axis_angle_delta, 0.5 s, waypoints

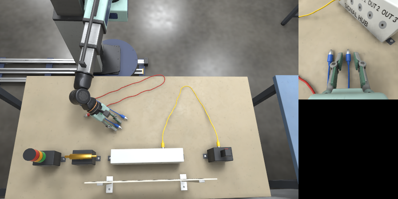R 99 -732 20, 65 -39 -65, -52 -86 0, 32. Camera 189 -983 1073, 7 34 -94, 100 -2 6

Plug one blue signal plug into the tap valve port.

position: 0.0 0.0 0.0; rotation: -0.23 -0.29 -0.93 0.5; gripper: 0.0
